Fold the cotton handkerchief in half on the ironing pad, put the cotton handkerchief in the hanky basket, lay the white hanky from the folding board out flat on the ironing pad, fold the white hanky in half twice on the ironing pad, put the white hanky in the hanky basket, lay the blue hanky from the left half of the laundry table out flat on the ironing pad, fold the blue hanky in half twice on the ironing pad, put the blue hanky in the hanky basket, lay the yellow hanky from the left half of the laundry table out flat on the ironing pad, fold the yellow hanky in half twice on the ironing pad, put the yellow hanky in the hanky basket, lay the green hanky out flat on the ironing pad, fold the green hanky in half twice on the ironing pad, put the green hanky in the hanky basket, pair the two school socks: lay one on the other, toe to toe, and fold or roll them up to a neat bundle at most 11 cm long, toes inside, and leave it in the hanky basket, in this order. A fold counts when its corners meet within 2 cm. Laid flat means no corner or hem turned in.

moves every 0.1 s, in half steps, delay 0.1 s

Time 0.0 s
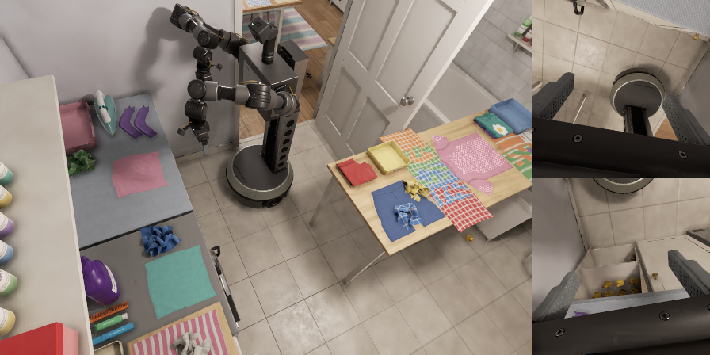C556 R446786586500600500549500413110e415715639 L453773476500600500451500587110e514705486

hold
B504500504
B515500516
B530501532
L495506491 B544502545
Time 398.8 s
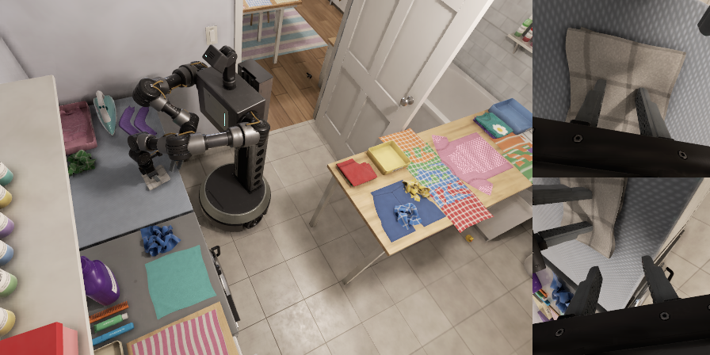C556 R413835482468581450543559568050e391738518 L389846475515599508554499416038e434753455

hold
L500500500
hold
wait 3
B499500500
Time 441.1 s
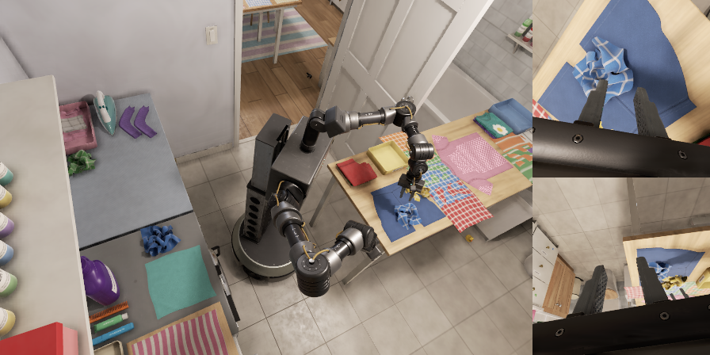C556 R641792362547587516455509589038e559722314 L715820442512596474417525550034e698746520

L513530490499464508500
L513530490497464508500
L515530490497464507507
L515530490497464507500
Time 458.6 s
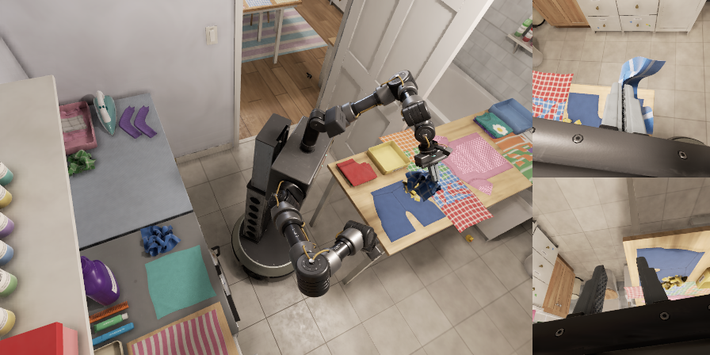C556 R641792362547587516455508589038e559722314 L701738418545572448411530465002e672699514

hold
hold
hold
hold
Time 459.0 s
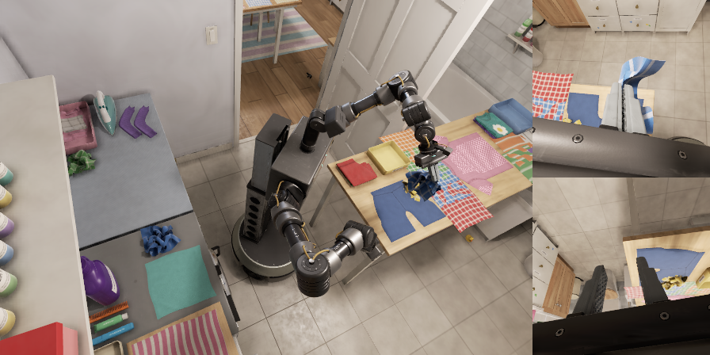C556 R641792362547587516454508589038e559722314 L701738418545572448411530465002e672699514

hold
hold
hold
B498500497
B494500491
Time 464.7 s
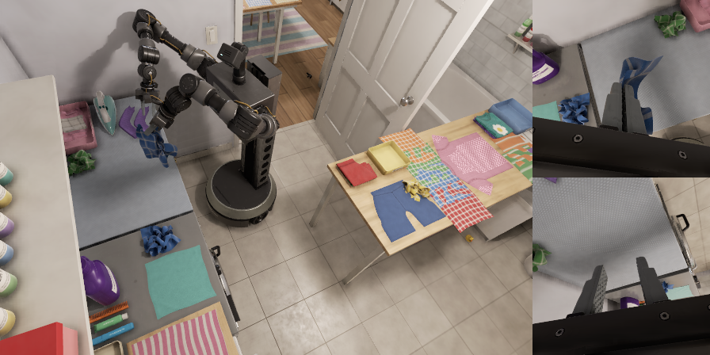C556 R377792536495587450600508504038e368722630 L403738458434572481505530595002e502699444

hold
hold
hold
hold
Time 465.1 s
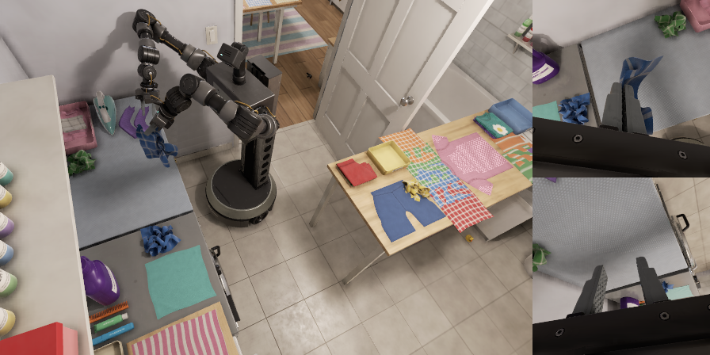C556 R377792536495587450600508504038e368722630 L403738458434572480505530595002e502699444

B500500500
hold
E499500
E486493
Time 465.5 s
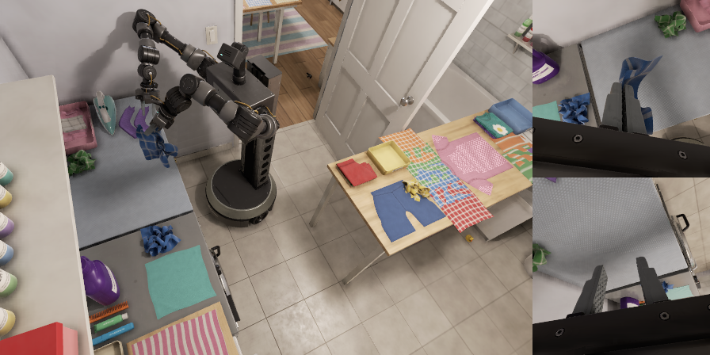C556 R377792536495587450600508504038e368722630 L403738458434572481505530595002e502699444

E462479
E439466
E431462
E446470
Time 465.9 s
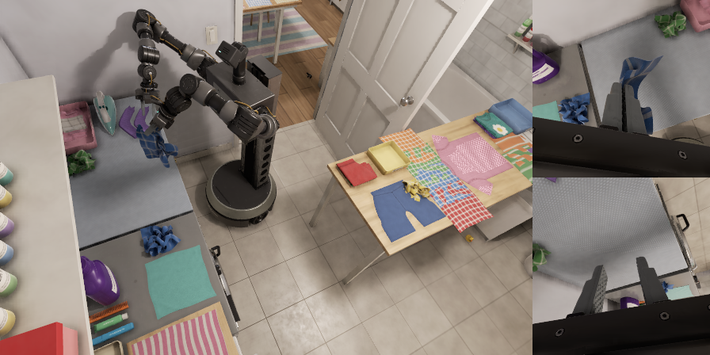C556 R377792536495587450600508504038e368722630 L403738458434572481505530595002e502699444

hold
hold
hold
hold
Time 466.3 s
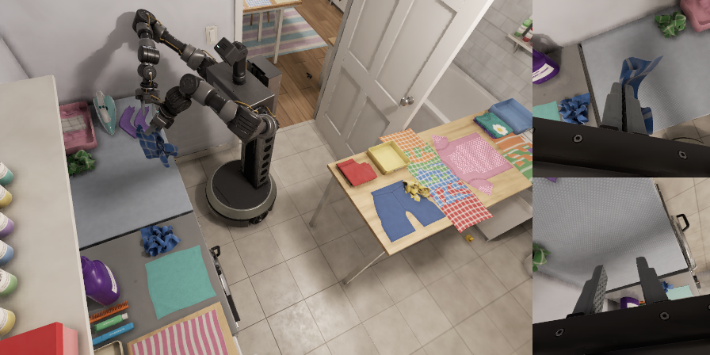C556 R377792536495587450600508504038e368722630 L403738458434572480505530595002e502699444

hold
hold
hold
hold
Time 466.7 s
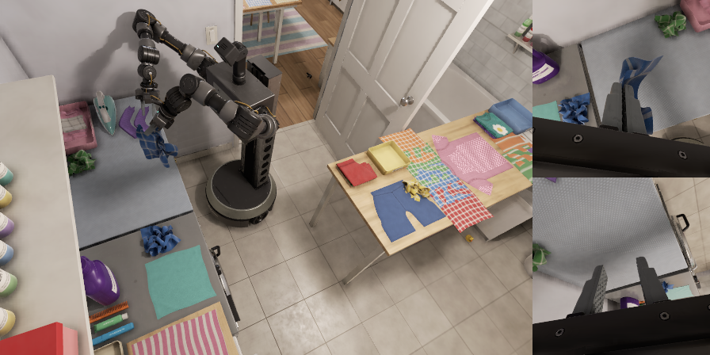C556 R377792536495587450600508504038e368722630 L403738458434572480505530595002e502699444

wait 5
R503498497
R511494480493498499500
R521488458484496497500
R533484434475494493500
R541478418468494492496
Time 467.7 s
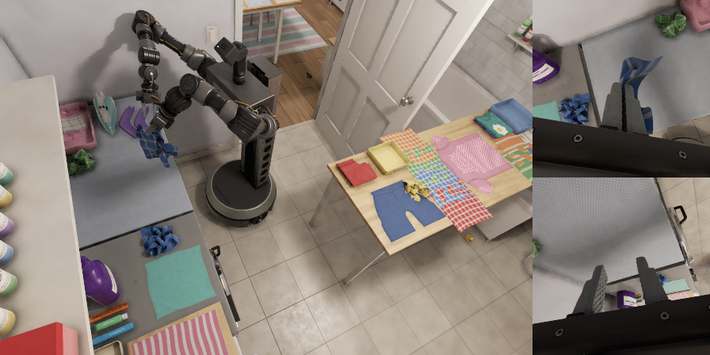C556 R380790530497583444600508506038e367722629 L403738458434572480505530595002e502699444

R543472412465492492500e485518465
R546466411465492492500e485514465
R547462414464492491500e485522462
R548462418464492491500e483528458
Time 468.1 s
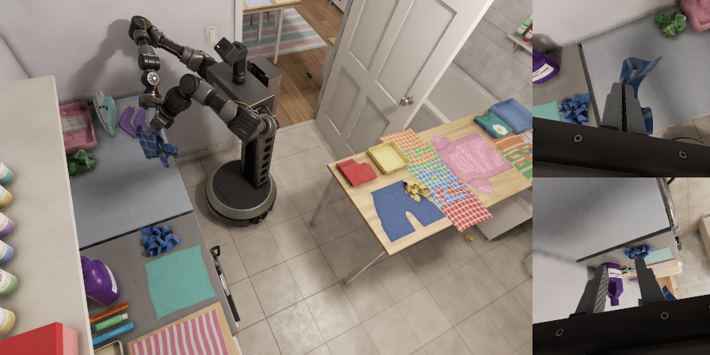C556 R390784510506565424599503510034e363727619 L403738458434572480505530595002e502699444

R545458423464492491500e483530461
R545454426464492491500e482534459
R544452430462492493500e483538458
R546452434462492493500e484542456
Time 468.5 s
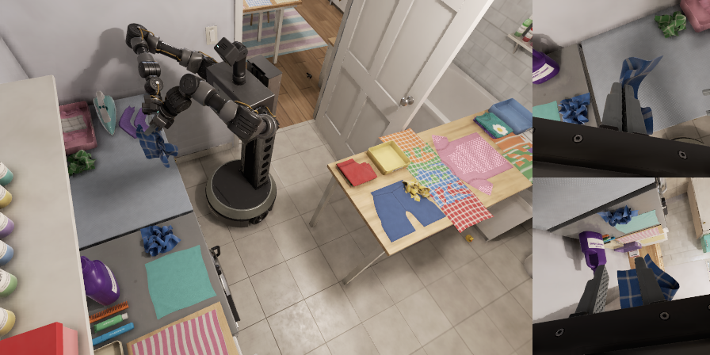C556 R399775494513544411599501515034e360733610 L403738458434572480505530595002e502699444

R545450439462492493500e485546455
R544448443464492491500e485548455
R538450451466492491500e488548457
R534456458469492493500e490546461
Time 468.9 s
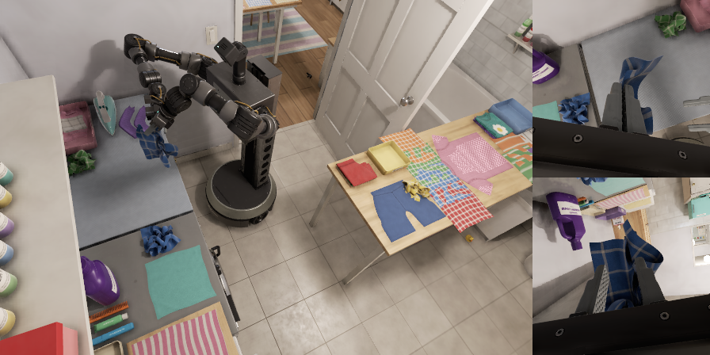C556 R407766484520523405598500520034e358739603 L403738458434572480505530595002e502699444

R527466470475494495500
R518476481483496496500
R510488490
hold
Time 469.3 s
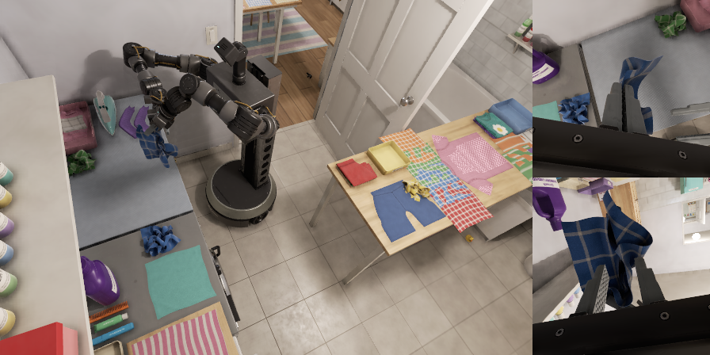C556 R412760478524507403597500524034e356747595 L403738458434572481505530595002e502699444

hold
hold
hold
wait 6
R500500497
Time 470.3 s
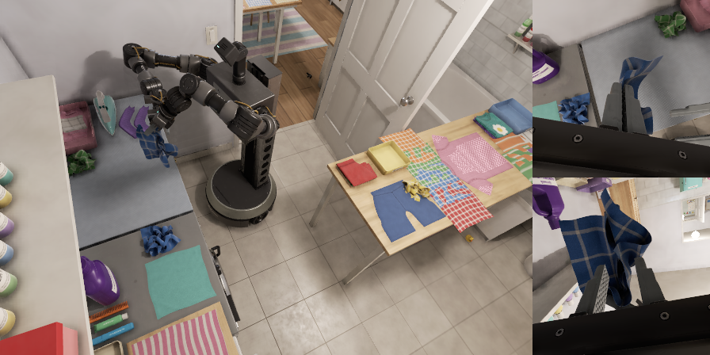C556 R412760478524507403597500524034e356747595 L403738458434572480505530595002e502699444

R502500488
R503502477
R505506463
R507506454
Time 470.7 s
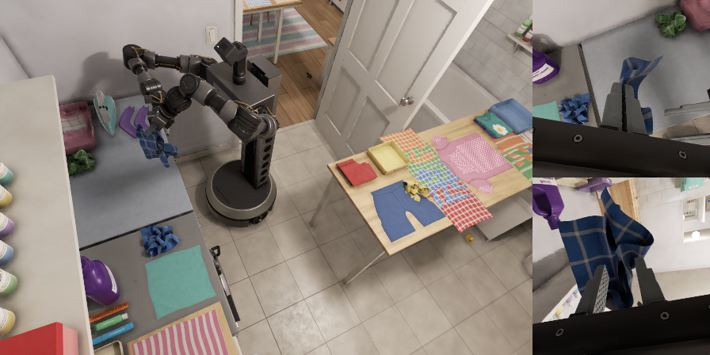C556 R412760474524507403597500524034e357747593 L403738458434572480505530595002e502699444

R509506454
R510504459
R508502471e509502466
R505500481e506496479
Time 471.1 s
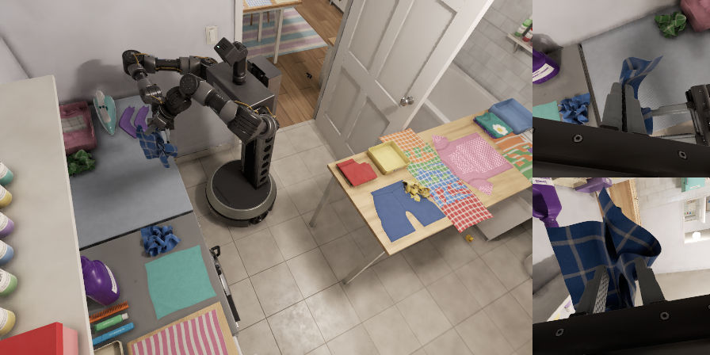C556 R414761465524507403597500524034e358749584 L403738458434572480505530595002e502699444

R502500491e504498488
Re502502494
R500500500
R500500500500500500495
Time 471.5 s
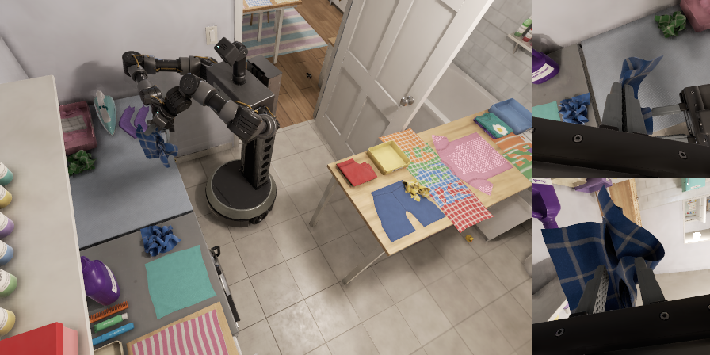C556 R414761463524507403597500524034e359749581 L403738458434572480505530595002e502699444

hold
R500500500500500500495
R500500500500500500495
hold
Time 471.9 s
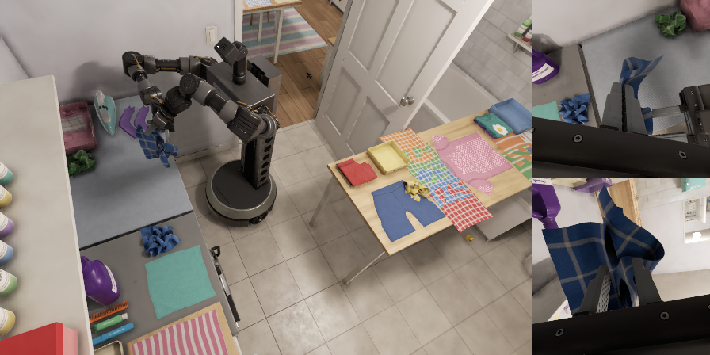C556 R414761463524507403597500524024e359749581 L403738458434572481505530595002e502699444

R500498500500500500495
hold
R502500501500500500495
hold
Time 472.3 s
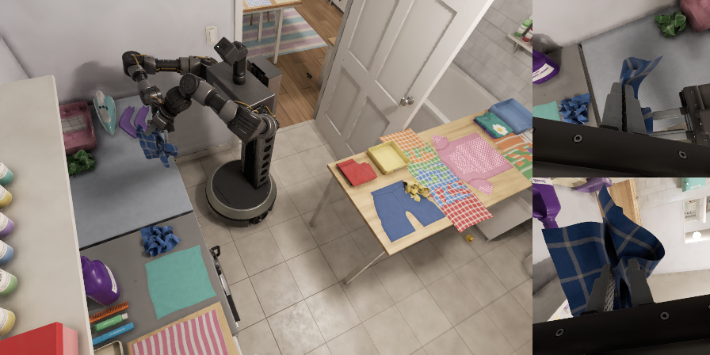C556 R414761463524507403597500524014e359749581 L403738458434572480505530595002e502699444

R500500500500500500496
hold
R500500500500500500497
hold
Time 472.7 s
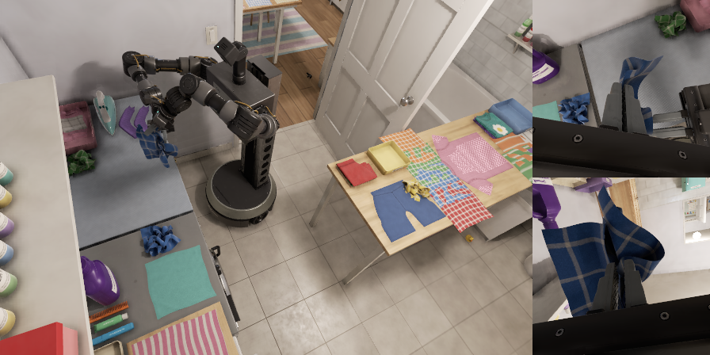C556 R414761463524507403597500524003e359749581 L403738458434572480505530595002e502699444

R502500501500500500497
hold
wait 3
R500498500500500500504
hold
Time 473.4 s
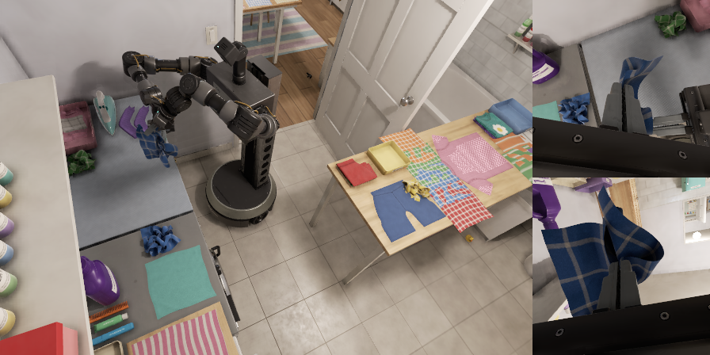C556 R414761463524507403597500524002e359749581 L403738458434572480505530595002e502699444

hold
R500500500
hold
hold
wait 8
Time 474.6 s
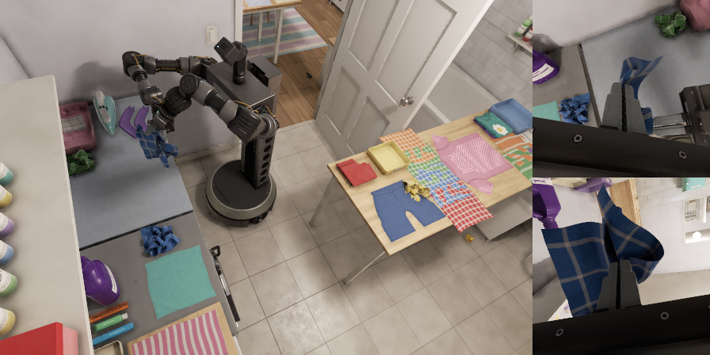C556 R414761463524507403597500524002e359749581 L403738458434572480505530595002e502699444

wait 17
R492496506504500501500 L501510496503502503500
R483490515510500503500 L501522493509502505500
R475484521517502504500e506436533 L504534488515504510500
R471482526522502505500e513424539 L506542487518506512500
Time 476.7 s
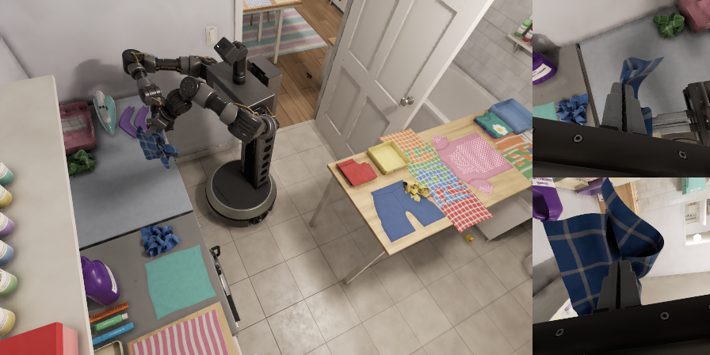C556 R413760465524511403597500524002e359746583 L403740457432572483505528596002e503701441

R469480529525502507500 L507546485518506512500
R465480531525502507500 L505546484518506512500
R462478531526504506500 L504546485520506514500
R464480532525502505500 L503546484521506512500
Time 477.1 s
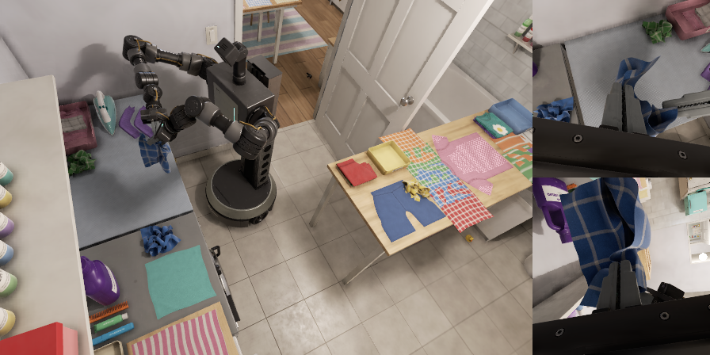C556 R406756471521527406597500522002e362732591 L404749454426567494507516598002e509713430

R468480530523502506500 L504542485520506511500
R473482527522502505500 L504538485515506510500
R479486519516502503500 L503528490511504509500
R487492513509502502500 L502518494508502506530
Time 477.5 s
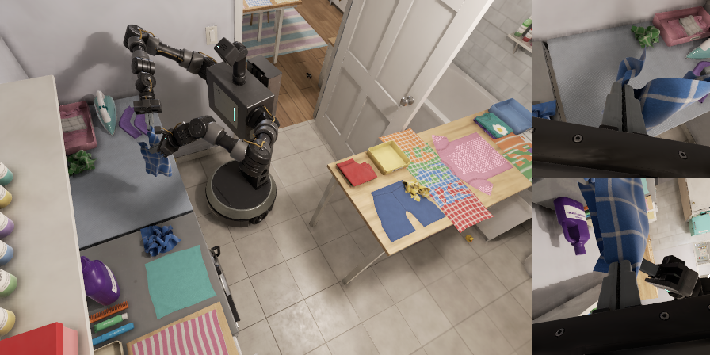C556 R399753477519543412598500521002e365722598 L405758451421561506510503599002e515726421

R492496506504500501500
R496498505502500501500 L500504500
hold
hold
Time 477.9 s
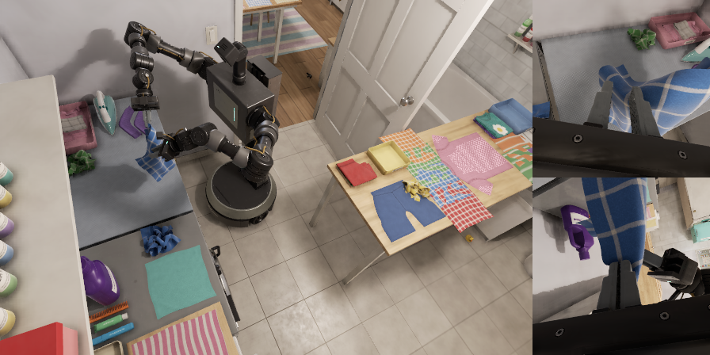C556 R398751479518547414598500520002e366720599 L405761450419559509511500599029e516730419

hold
R500500500502500501500 L501498498
R497500500506500505500 L512498494502502501500e518502497
R494500501510498510500 L524500489502504504500e539512490
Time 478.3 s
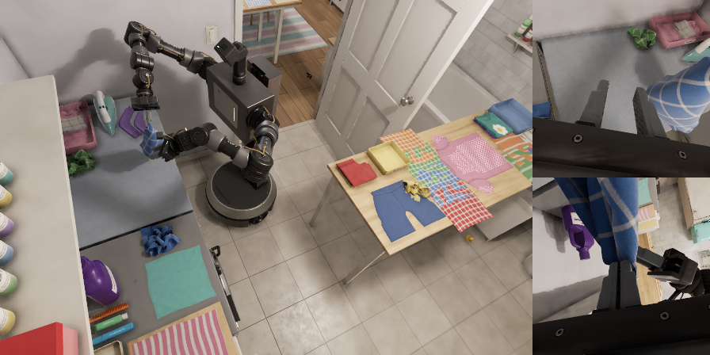C556 R398752479518547414598500520002e366720599 L405761450419559509511500599032e517730419

R492500501516496515500 L541500482502506510500e557528484
R487500503521496522500 L549502478503508513500e568538483
R487498503522496523500 L552510478504508514500
R488498506522496523500e540450479 L545520485504510514500
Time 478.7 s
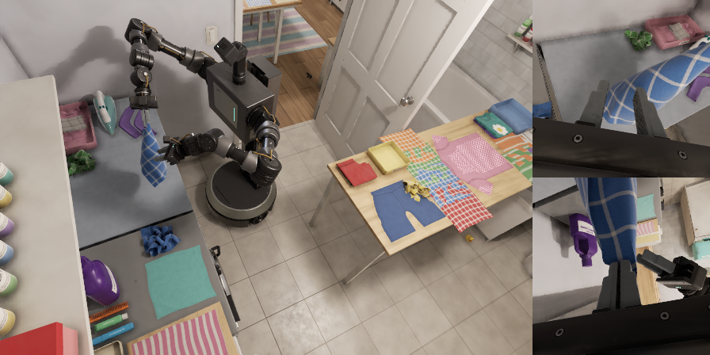C556 R395752479514557419597508523002e370714596 L412761447417554513515499599032e527735416

R485500506522496523500e543450476 L534534497503512515500
R483500505522496523500 L523546503503512515500
R483500505522498523500 L515554507505510517500
R483498505524498525500 L514556509505510517500
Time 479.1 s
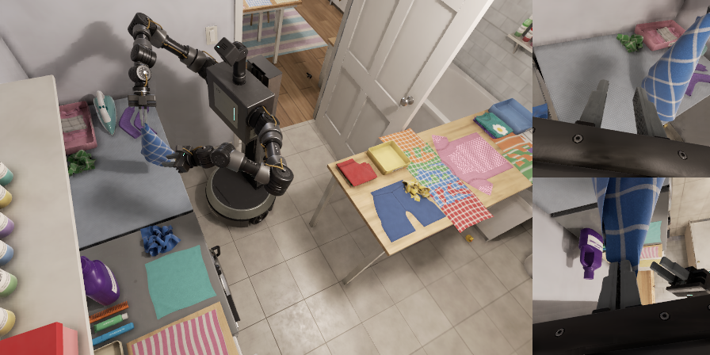C556 R393752480506571430594519528002e378704591 L420767445413545520522499597032e539746413

R485498506524496525500 L512556510505512517500
R485498506524496522500 L515554510505512517500
R485498506522496523500 L514554511503510515500
R485498506522496523500 L512552510504510514500
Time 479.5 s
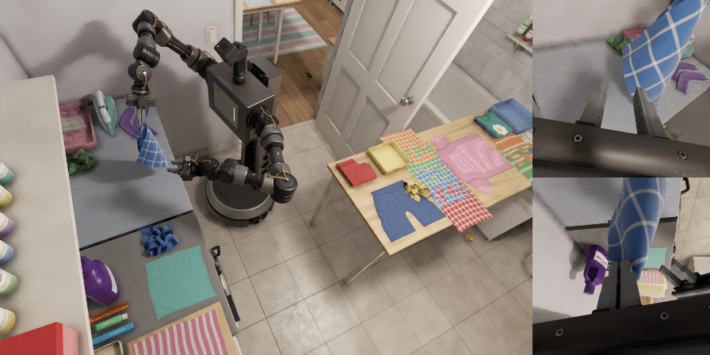C556 R389751481495582443589529535002e388697584 L422779447410533529530499595032e546759412

R485498506521496522500 L512550510504510514500
R486496504517498517500 L512544507504508514500
R489498504513498513500 L509534505502506510500
R492498504510498510500 L505524504502504507500
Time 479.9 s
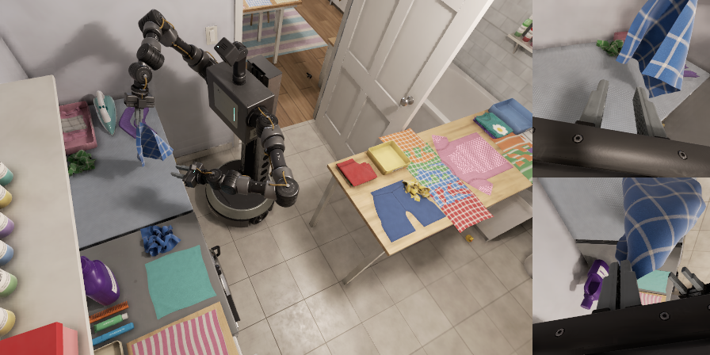C556 R386751482483588456583536542002e398692576 L425790449409523536537500593032e551769413

L502510504
hold
R499500502
hold
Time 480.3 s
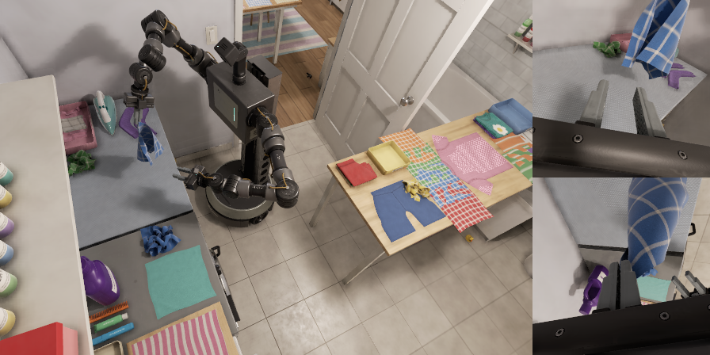C556 R385751482481589459581538544002e400691575 L426792449409521537538500593032e551770413

hold
hold
hold
hold
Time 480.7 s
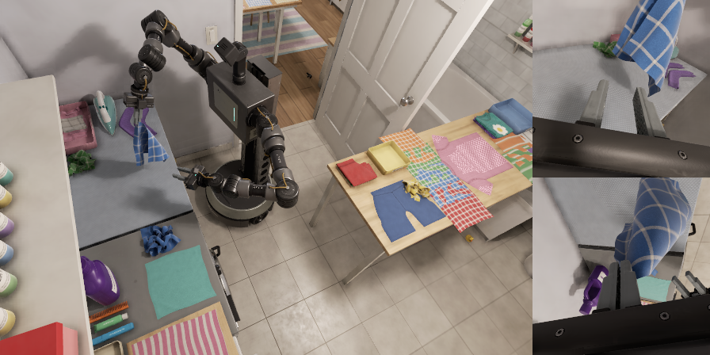C556 R385751482481589459581538544002e400691575 L426792449409521537538500593032e551770413

hold
hold
hold
hold
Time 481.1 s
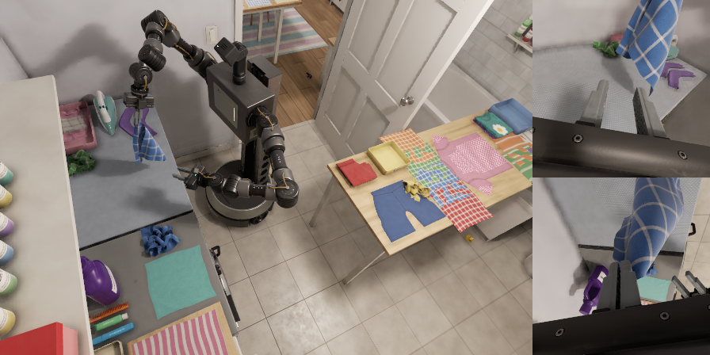C556 R385751483481589459581538544002e400691575 L426792449409521537538500593032e551770413

hold
hold
hold
hold
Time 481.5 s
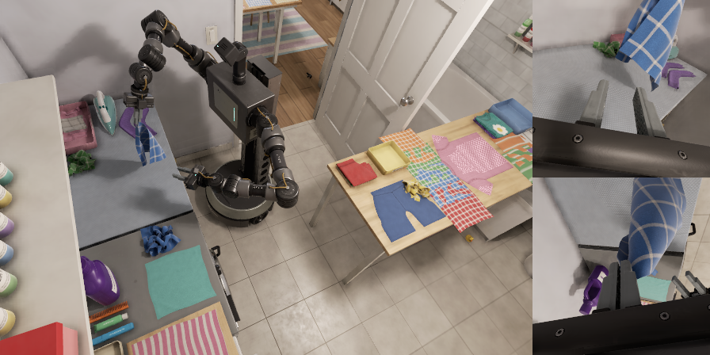C556 R385751483481589459581538544002e400691575 L426792449409521537538500593032e551770413

hold
hold
hold
hold
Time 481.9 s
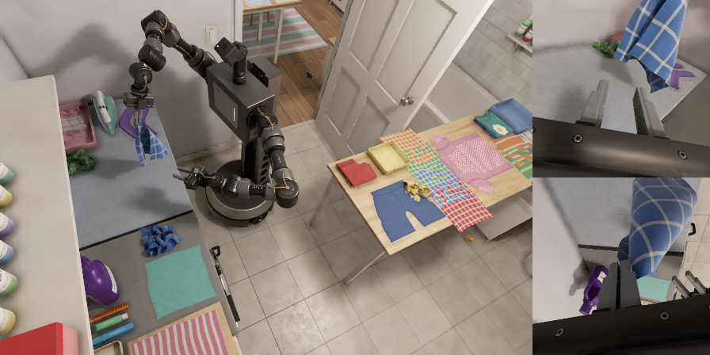C556 R385751483481589459581538544002e400691575 L426792449409521537538500593032e551770413

hold
hold
hold
hold
